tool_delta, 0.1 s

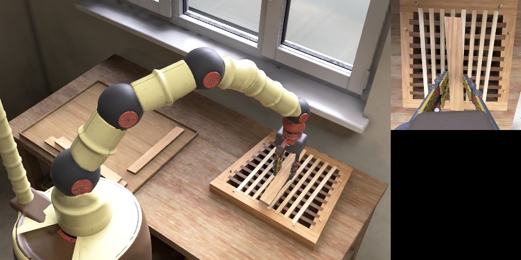R 313 1274 1156, -1 100 0, 84 0 -54, 39. Base. Camera 1388, 0 68 73, 100 0 0

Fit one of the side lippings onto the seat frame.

R507551500500500499494 B500500500
